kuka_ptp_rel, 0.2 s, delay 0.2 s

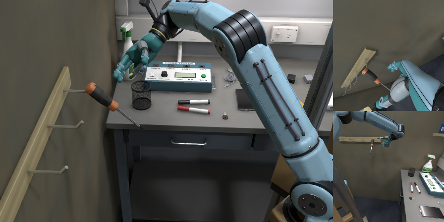R joints 74 35 -35 82 72 102 -3, 355 -626 421, 78 61 -14, 41 -66 -63, 93, tips 15 -7 124, 24 101 125, 6 101 125, -10 40 66, -21 39 59. Torso joints 697. Camera 963 210 1064, -53 -59 -61, -75 67 0

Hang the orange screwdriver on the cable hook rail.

END
